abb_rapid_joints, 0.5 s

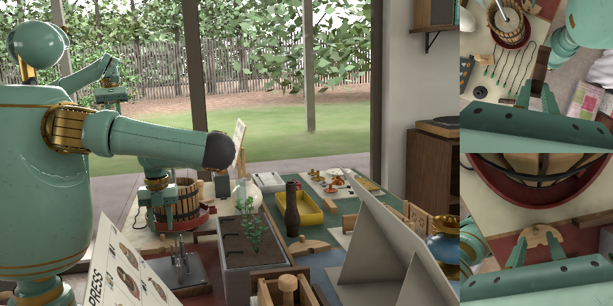R joints 80 50 -101 137 95 -98 71, 306 -179 864, -1 0 -100, 75 -66 -1, 40. L joints 104 51 -72 106 163 -126 -15, 418 193 1138, -18 -29 -94, -85 53 0, 21. Torso joints 318. Base. Camera -366 -1143 1332, 70 68 -22, 69 -72 -7
T_ROB_R: MoveAbsJ [80.3,50.1,-100.9,136.8,94.6,-98.3,71.0], vmax, fine, tool0;
T_ROB_R: g_MoveTo 39.5;
T_ROB_L: MoveAbsJ [103.8,50.5,-72.1,105.8,162.6,-125.7,-14.8], vmax, fine, tool0;
T_ROB_L: g_MoveTo 21.1;
Set_torso [317.8];
Set_base [0.0,0.0,0.0];

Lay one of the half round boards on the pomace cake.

T_ROB_R: MoveAbsJ [75.5,49.0,-102.3,133.9,87.9,-96.1,69.6], vmax, fine, tool0;
T_ROB_L: g_MoveTo 0.5;
Set_base [0.0,-0.3,0.0];
